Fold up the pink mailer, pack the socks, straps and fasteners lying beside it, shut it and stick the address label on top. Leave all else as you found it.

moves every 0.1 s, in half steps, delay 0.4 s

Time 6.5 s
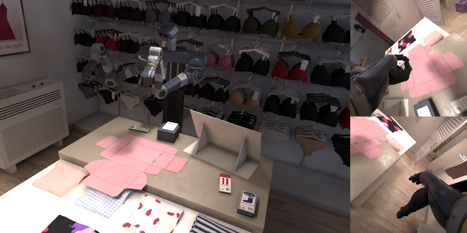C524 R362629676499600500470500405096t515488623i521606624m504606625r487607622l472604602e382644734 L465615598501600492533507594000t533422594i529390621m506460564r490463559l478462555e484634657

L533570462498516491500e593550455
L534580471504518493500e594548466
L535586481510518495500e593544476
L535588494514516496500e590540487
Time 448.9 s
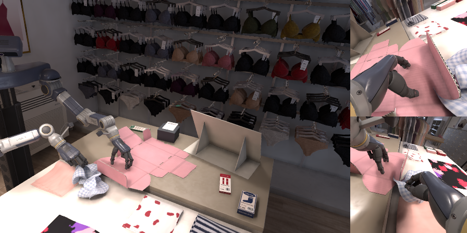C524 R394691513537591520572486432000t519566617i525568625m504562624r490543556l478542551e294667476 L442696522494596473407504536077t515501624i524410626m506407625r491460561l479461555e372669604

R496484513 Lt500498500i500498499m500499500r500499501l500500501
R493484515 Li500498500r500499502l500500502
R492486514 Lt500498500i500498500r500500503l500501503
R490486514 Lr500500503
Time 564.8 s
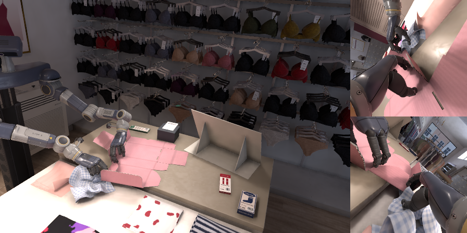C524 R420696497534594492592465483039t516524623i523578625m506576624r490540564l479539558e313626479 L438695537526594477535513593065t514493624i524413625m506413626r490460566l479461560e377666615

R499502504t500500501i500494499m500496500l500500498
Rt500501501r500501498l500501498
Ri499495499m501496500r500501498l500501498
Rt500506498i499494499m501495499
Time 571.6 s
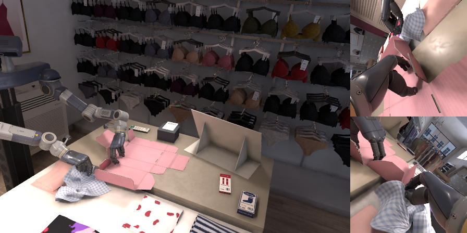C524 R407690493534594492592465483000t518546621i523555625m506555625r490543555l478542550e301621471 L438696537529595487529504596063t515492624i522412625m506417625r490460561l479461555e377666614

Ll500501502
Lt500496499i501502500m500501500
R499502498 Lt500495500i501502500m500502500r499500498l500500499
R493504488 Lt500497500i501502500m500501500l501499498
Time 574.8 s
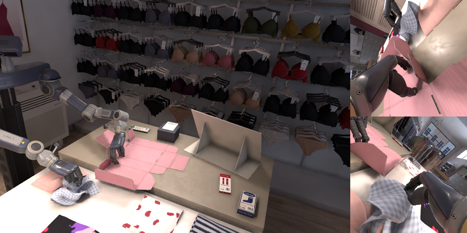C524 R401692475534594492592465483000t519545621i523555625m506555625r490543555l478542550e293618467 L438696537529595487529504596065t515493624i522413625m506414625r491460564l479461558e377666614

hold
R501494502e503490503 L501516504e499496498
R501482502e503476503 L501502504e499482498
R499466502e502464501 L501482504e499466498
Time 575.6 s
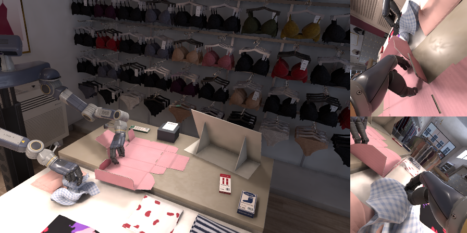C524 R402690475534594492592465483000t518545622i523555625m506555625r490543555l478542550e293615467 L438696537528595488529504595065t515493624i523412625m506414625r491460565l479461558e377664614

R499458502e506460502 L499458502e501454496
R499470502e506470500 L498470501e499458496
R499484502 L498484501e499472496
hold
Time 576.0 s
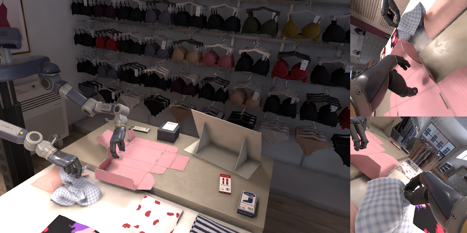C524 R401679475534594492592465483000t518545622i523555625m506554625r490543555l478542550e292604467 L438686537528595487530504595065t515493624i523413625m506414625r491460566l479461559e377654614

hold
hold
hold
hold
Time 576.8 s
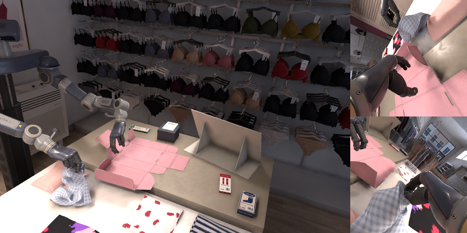C524 R402672475534594492592466483000t518545622i523555625m506554625r490543555l478542550e293597467 L439679537528595487530504595065t515493624i523413625m506414625r491460566l479461559e376646614

hold
hold
hold
hold
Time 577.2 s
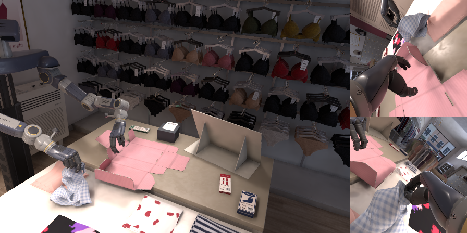C524 R402672475534594492592466483000t518545622i523555625m506554625r490543555l478542550e293597467 L439679537528595487530504595065t515493624i523413625m506414625r491460566l479461559e376646614

hold
hold
hold
L498498501500498500500t500499500i500502500m500501500
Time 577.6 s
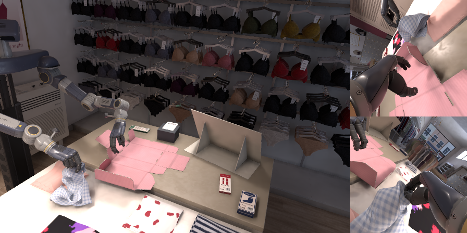C524 R402672475534594492592466483000t518545622i523555625m506554625r490543555l478542550e293597467 L439679537528595487530504595065t515493624i523413625m506414625r491460566l479461559e376646614

L495492503499486502500t500496500i500503500m500502500
L490488505498472506500t500491500i500505501m500504500r499500498l500500498
L489486509498466508500t500497500i500502500m500501500r499500500l500501500
L489484509498464508500t500493500i500505500m500504500r500500499l500500499
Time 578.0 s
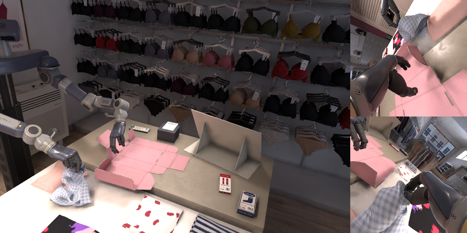C524 R402672475534594492592466483000t518545622i523555625m506554625r490543555l478542550e293597467 L439679537528595487530504595065t515493624i523413625m506414625r491460566l479461559e376646614

L488484507498464508500t500499500i500501500m500501500r500500501l500500501
L488484507496464507500t500494500i500503500m500504500r500499500l501500500
L487484509496464507500t500499500i500501500m500501500r500500501l501500501
L487484509498464508500t500495500i500504500m500503500r500500499l501500500
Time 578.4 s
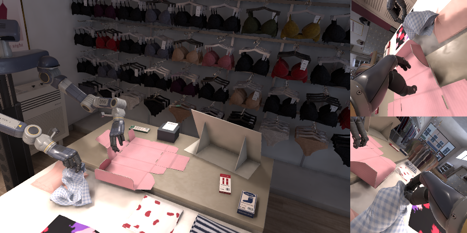C524 R402672475534594492592466483000t518545622i523555625m506554625r490543555l478542550e293597467 L437677538527596491513506599055t515487624i523417626m506417625r490460565l478461558e375650617

L489484507498466508500t500499500i500501500m500501500r500500501l500500501
L490484505498466508500t500494499i500503500m500504499r500500499l500500499
L488484505498464508500t499500500i500501500m500501500r500500501l500500501
L488486505498464508500t500495500i500503500m500503500r500500499l500500499
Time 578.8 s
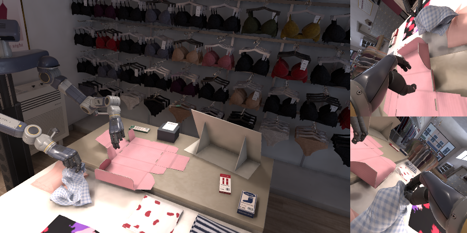C524 R402672475534594492592466483000t518545622i523555625m506554625r490543555l478542550e293597467 L435674539523597495485508598048t515483624i523420625m506420625r490459565l479461559e372655620

L490492505498464508500t500502500r500500501l500500501
L492498506498464508500t500498500
L492504506498464508500t500503500m500502500e498502493
L493506504498464508500t500501500m500499500
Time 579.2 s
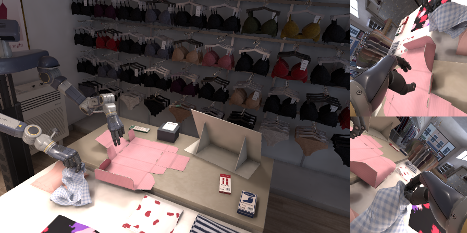C524 R402672475534594492592466483000t518545622i523555625m506554625r490543555l478542550e293597467 L433671541518598499458508591042t515479624i523423625m506423625r490460565l479461559e371656619

L494506505498464508500i501501500m500501500
L494508505498466508500i501500500
L494508505496466507500t500495500i500502500m500503500r500500499l500500499
L494508505498464508500t500499500m500502500r500500499l501500500
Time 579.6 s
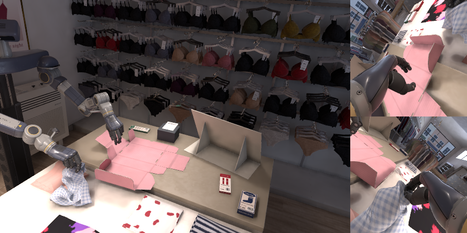C524 R402672475534594492592466483000t518545622i523555625m506554625r490543555l478542550e293597467 L431671541512599501435507576039t515479624i523425625m506425625r490460566l479461560e370658618

L494512505498464508500t500497500i500503500l500500499
L495516503498466506500t500501500i500501500r500500501l501500500
L497528503498476506500
L498534501499486504500l500500501
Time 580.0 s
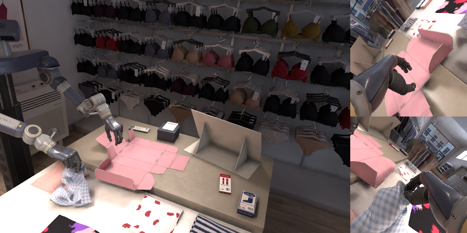C524 R402672475534594492592466483000t518545622i523555625m506554625r490543555l478542550e293597467 L429672542506600501417504555039t515479624i524426625m506426625r490460566l478461560e368659615

L499536504m500501500
L497534503m501500500
L497536503t501494500i500503500m500502500r500500498l500500499
L499536502t501490498i500504499m500503499r500500497l501500497
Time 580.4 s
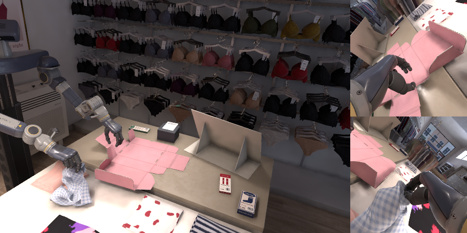C524 R402672475534594492592466483000t518545622i523555625m506554625r490543555l478542550e293597467 L429677542500600500406500534036t515478624i524428625m506427625r490460566l479461559e367659612

R499500502 L499522502t501491498r500500497
Lt499501500i500498500m500499500r500500501l500500501
L499498504t499505501i500497501m500498501l500500502
hold
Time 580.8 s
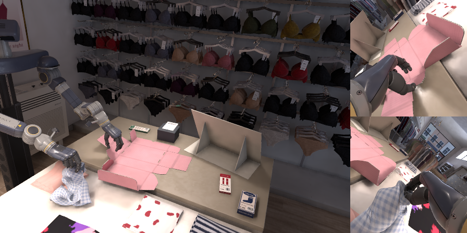C524 R401672475534594492592465483000t518545622i523555625m506554625r490543555l478542550e293597467 L428684542500600500405500531037t515480624i524428625m507428625r490460566l478461560e364662613

hold
Lt500496500i500504500m500504500
Li500506500m500505500
Lt500495500i500506500m500505500
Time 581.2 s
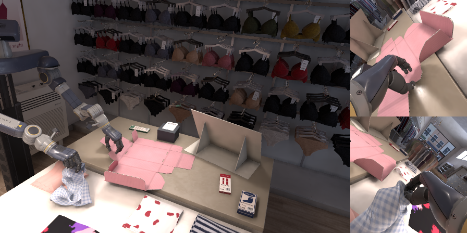C524 R402672475534594492592466483000t518545622i523555625m506554625r490543555l478542550e293597467 L428687542500600500405500532032t515476624i524429625m506429625r490460565l479461559e363663613

Lt500496500i500506500m500505500
Li500506500m500505500
Lt500497500i500506500m500505500
Lt500497500i500507499m500505500
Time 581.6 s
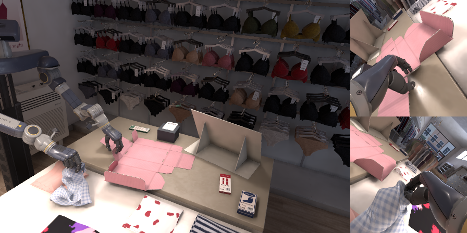C524 R402672475534594492592466483000t518545622i523555625m506554625r490543555l478542550e293597467 L428687543500600500405500532029t515475624i524431626m506432625r490460566l479461559e363663613

Lt500496500i500507499m500505500
Lt500496500i500506500m500505500
Lt500496500i500505500m500505500
Lt500501500i500499500m500505500
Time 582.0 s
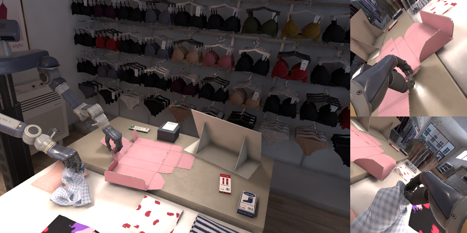C524 R402672475534594492592466483000t518545622i523555625m506554625r490543555l478542550e293597467 L428687543500600500405500532018t515471624i524438626m506438625r490460566l479461559e363663613

Lt500499500i499501500m500501500
Lt501487496i498507497m500505497r500500499l500500499
Lt502476491i497513495m499510494r500500497l500500497
Lt503470487i497515493m499514492l501500497
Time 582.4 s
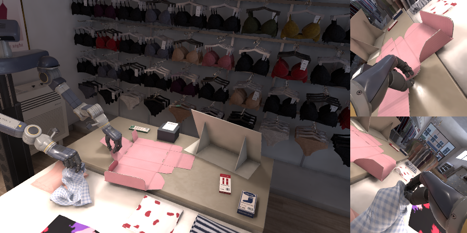C524 R402672475534594492592466483000t518545622i523555625m506554625r490543555l478542550e293597467 L428687543500600500405500532009t515468625i524445626m506444626r490460566l479461559e363663613

Li497514494r500500497
Lt503473489m498514492r500500497l501499498
Lt502474489l501500498
Lr500500497l500500498
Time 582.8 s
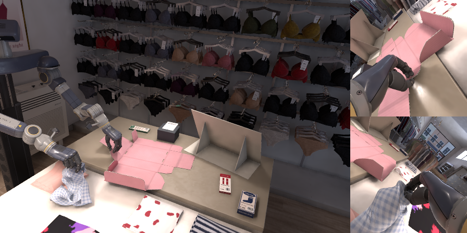C524 R402672475534594492592466483000t518545622i523555625m506554625r490543555l478542550e293597467 L428687543500600500405500532006t515467624i523446625m507445625r490460565l479461558e364663613

Li497514494l500500498
Lm500512494r500499497l500500498
hold
Ll500499498
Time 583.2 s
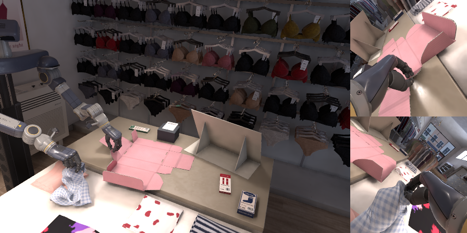C524 R401672475534594492592465483000t518545622i523555625m506554625r490543555l478542550e293597467 L429686542501600499405501532003t515465623i523447625m505446624r490460561l479460555e364663613

Lr499499499
Lt502485495i498508497m501506497r500499499l500499500
L494506505t500499500i500501500m500501500r500500501l500501501
L494504506499498496500t500501500i500499500m500499500l500501501
L492502506495498482500t499502500i500497500m499497500
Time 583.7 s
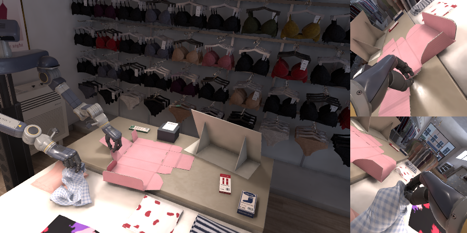C524 R401672475534594492592466483000t518545622i523555625m506554625r490543555l478542550e293597467 L429686542501600499405501532003t515465624i524447625m504447624r490459557l479460552e364663613

L493500504492496472500t499502499i500496500m499495500e475530526
L495498503491496468500t500506500i501489500m500492501r500501501l501500502
L496496499489496467500t500512500i499486500m501486501r500500503l500500503
L497496497489496467500t500509501i499487500m502488501r500500504
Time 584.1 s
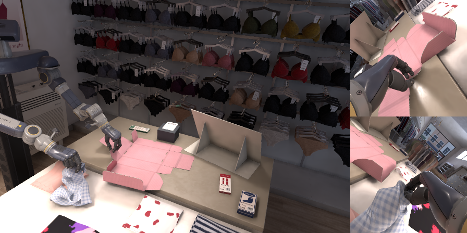C524 R402672475534594492592466483000t518545622i523555625m506554625r490543555l478542550e293597467 L428687543504600499405505531007t515467624i524446626m504446624r490459558l478460552e363664614

L499500498490496470500t500503501i499494500m502494501r500500503l500500502
L502506499492496477500t500501500i500497500m501497500
L504512499496498486500t500499500r500500502l500500502
L505518497498500493500m500499500
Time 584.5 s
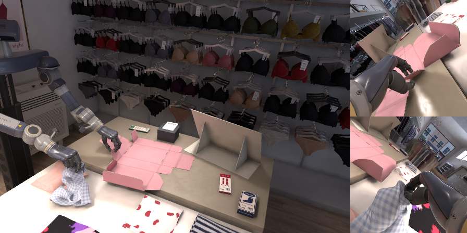C524 R401672475534594492592466483000t518545622i523555625m506554625r490543555l478542550e293597467 L428686542528596492408529527027t515476624i524433625m505434625r490459560l478461555e356671619

L505516497r500500502l500500502
Lr500500502
Ll501500502
Lt500496500i500504500m500503500
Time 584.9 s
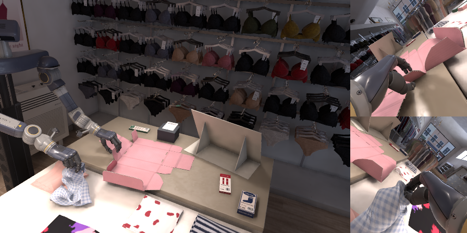C524 R401672475534594492592466483000t518545622i523555625m506554625r490543555l478542550e293597467 L430688541542590489413543523034t515478624i523429625m506429625r490459563l478461557e351675621

Lt500494500i500505500m500505500
Li500505500m500505500
Lt500495500i500505500m500505500
Lt500495500i500505500m500505500
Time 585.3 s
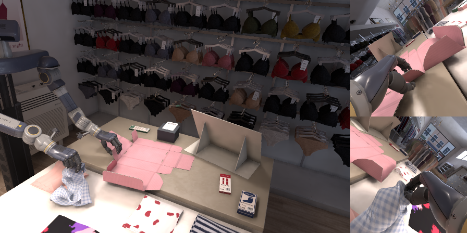C524 R402672475534594492592466483000t518545622i523555625m506554625r490543555l478542550e293597467 L430690541542590489413544523033t515477625i524429625m506429625r490459565l479461559e350676621

Li500505500m500505500
Lt500495500i500506500m500505500
Lt500495500i500506500m500505500
Lt500495500i500506500m500505500
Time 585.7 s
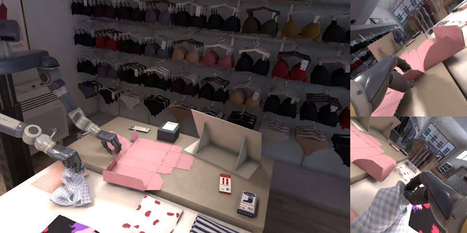C524 R402672475534594492592466483000t518545622i523555625m506554625r490543555l478542550e293597467 L430690541542590489413544523020t515470625i524435626m506436625r490459566l479461560e350676621

Lt500495500i500506500m500505500
Lt500495500i500506500m500505500
Lt500495500m500505500
Lt501494498i499504498m500502498
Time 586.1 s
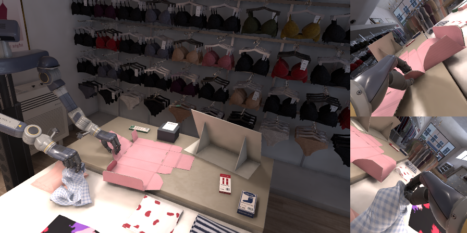C524 R402672475534594492592466483000t518545622i523555625m506554625r490543555l478542550e293597467 L430690541542590489413544523008t515464625i524442626m506442625r490459566l479461560e350676621

Lt502483493i498508496m500506496r500500498l500500498
Lt503473487i496513494m499511493r500500497
Lt504471486i496515493m499513493l501500497
Li496516493m499514493r500500497
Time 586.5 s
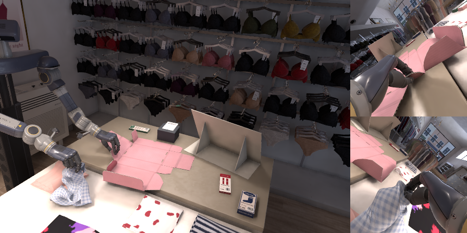C524 R401672475534594492592466483000t518545622i523555625m506554625r490543555l478542550e293597467 L430689541543590489413544523000t515462626i524447626m506446626r490459566l479461560e350676621

Lr499500497l501500498
Ll500500498
Lt503472486r500500497l500500498
hold
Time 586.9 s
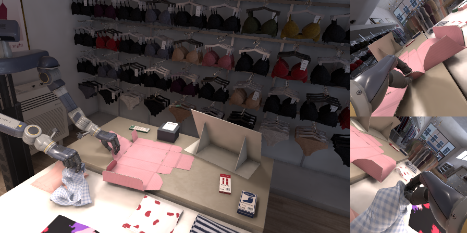C524 R402672475534594492592466483000t518545622i523555625m506554625r490543555l478542550e293597467 L430689541543590489413544523000t515459624i523447626m507447625r491459563l479461557e350676621

Lr500499497l500499498
L499500504
L492496514500506500500
L481492528500514500500r500499499l500499498
L473490534500516500500
L468488536500516500500
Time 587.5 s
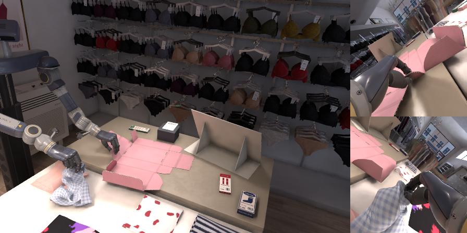C524 R401672475534594492592466483000t518545622i523555625m506554625r490543555l478542550e293597467 L430689541543590489413544523000t515459624i521447626m509447625r490459558l479460554e350676621

L462490536500514500500m496514492r499499499
L456494535500510500500
L452498534500506500500
L451500531
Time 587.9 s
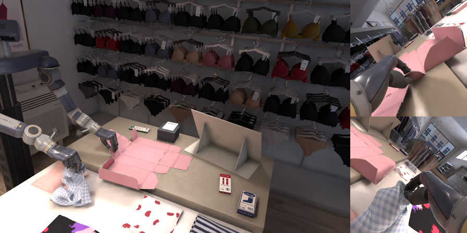C524 R402672475534594492592466483000t518545622i523555625m506554625r490543555l478542550e293597467 L427688545542590485416544530000t515459624i521447626m509447625r490458557l478459551e345679626

L451502529
L452502527
L452502527
L452504527
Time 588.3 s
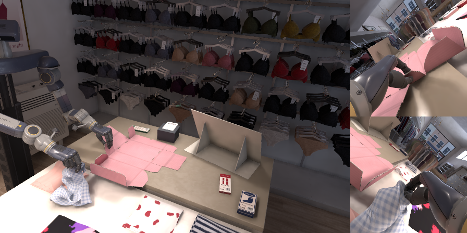C524 R402672475534594492592466483000t518545622i523555625m506554625r490543555l478542550e293597467 L418687553540590482418544537000t515459624i521447626m509447625r490457556l478459551e334683631

L451504529
L449502530
L450500529m496515491
L450502527e415486485
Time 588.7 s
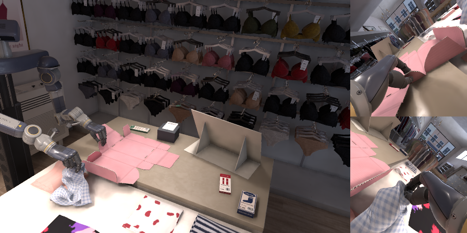C524 R402672475534594492592466483000t518545622i523555625m506554625r490543555l478542550e293597467 L407688558540590482418544537000t515459624i521447626m509447625r490457556l478459551e319686632

L453502525e417482483
L458502523m498514492e430480489
L473502515e459486496
Le490496499
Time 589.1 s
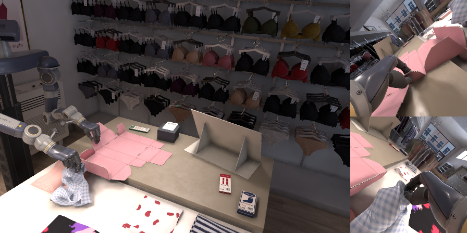C524 R401672475534594492592466483000t518545622i523555625m506554625r490543555l478542550e293597467 L396688564540590482418544537000t515459624i521447626m508447625r490457556l478459551e301686631

hold
hold
hold
hold
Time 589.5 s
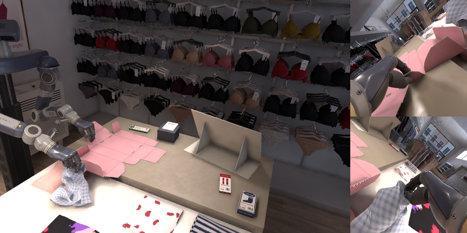C524 R401672475534594492592465483000t518545622i523555625m506554625r490543555l478542550e293597467 L388689568540590482418544537000t514459624i521447626m506447625r490457556l478459551e285682628

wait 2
R509486498
R519472493
R525462493
R525460495
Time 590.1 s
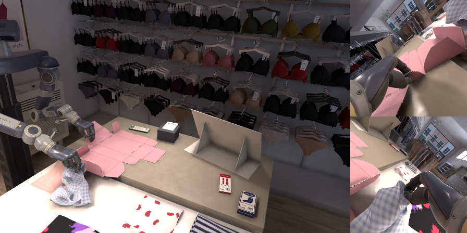C524 R401672475534594492592466483000t518545622i523555625m506554625r490543555l478542550e293597467 L388689568540590482418544537000t514459624i521447626m505447625r490457556l478459551e285682628

R525462495e527460529 Lt503473487m500513493
R525464495499500498500
R526466495497500495500 Lm498515491
R530470497498500493500e517500512 Li499515494m496517490
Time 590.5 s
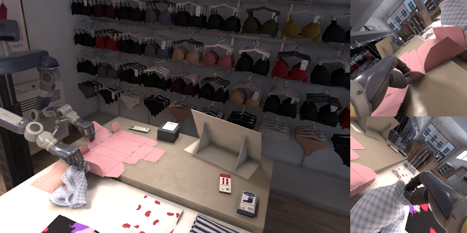C524 R406667473534594493592466483000t519545622i523554624m506554625r490543555l478542550e297591471 L388689568540590482418544537000t514459624i521447626m505447625r490457556l478459551e285682628

R534476498496500493500e511524497
R535480500495500490500e507538490 Lm499514492
R538482499495500488500e510546488 Li499514494m500512493
R540484498495500488500e514544494
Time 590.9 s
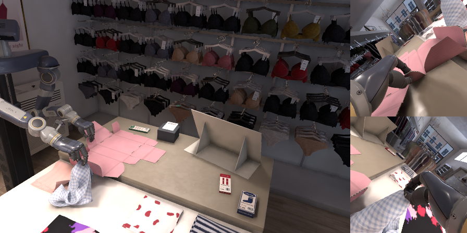C524 R412659472536593492591463483000t519545622i523554624m506554625r490543555l478542550e302583477 L388689568540590482418544537000t514459624i521447626m507447625r490457556l478459551e285682628

R540486500495500490500 Li498512495
R539486503495500490500 Li497509496m501512494
R540490506495500490500
R541494504497500491500 Li496510496m500513493
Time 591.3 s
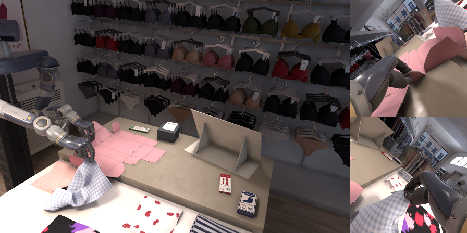C524 R421655471543590489588456484000t519545622i523554624m506554625r490543555l478542550e304590475 L388689568540590482418544537000t514459624i524448626m504447625r490457556l478459551e285682628

R543496505497500491500 Lm497516490
R541496504496500493500 Li496511495m496517489
R539498503497500495500 Li497512495
R536496505497502495500 Lm498515492
